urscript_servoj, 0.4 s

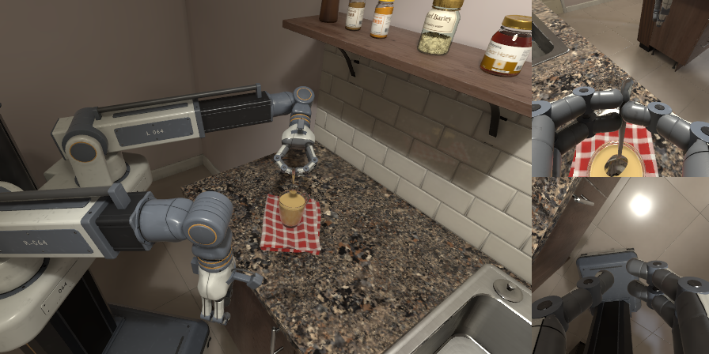R joints -2 102 42 0 -101 96, 510 -153 145, 3 1 -100, -7 -100 -1, 11, tips 0 -15 145, 12 14 147, -12 14 146. L joints 25 94 178 62 -111 -7, 604 206 219, 5 -88 -47, -100 -5 0, 0, tips 0 9 129, 12 -6 130, -12 -6 130. Torso joints 692. Camera 646 -485 744, -14 78 -61, 98 19 2
servoj([-0.0332, 1.7839, 0.042, 0.0051, -1.7541, 1.6775]) # right
rq_move(232) # right
set_thumb([0.000, -0.015, 0.145]) # right
set_index([0.012, 0.014, 0.147]) # right
set_middle([-0.012, 0.014, 0.146]) # right
servoj([0.4348, 1.6433, 0.178, 1.0736, -1.9387, -0.1234]) # left
rq_move(255) # left
set_thumb([0.000, 0.009, 0.129]) # left
set_index([0.012, -0.006, 0.130]) # left
set_middle([-0.012, -0.006, 0.130]) # left
set_torso([0.692])

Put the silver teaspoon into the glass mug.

rq_move(230) # right
servoj([0.4343, 1.5611, 0.177, 1.0475, -1.8980, -0.1998]) # left
set_thumb([0.000, 0.006, 0.126]) # left
set_index([0.012, -0.004, 0.128]) # left
set_middle([-0.012, -0.002, 0.128]) # left
